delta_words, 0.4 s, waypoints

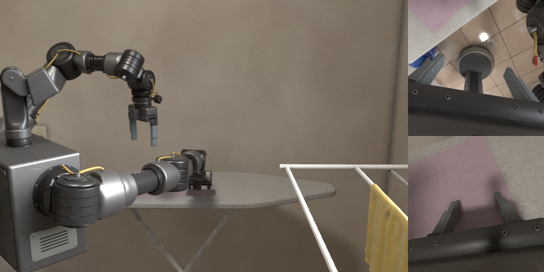R -26 626 1721, 5 62 79, 100 0 -7, 66. L -215 381 1523, 0 100 0, 68 0 -74, 110. Camera 1522, 0 24 97, 100 1 0

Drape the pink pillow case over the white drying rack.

R down 8 tipaway 0 close 9 L right 1
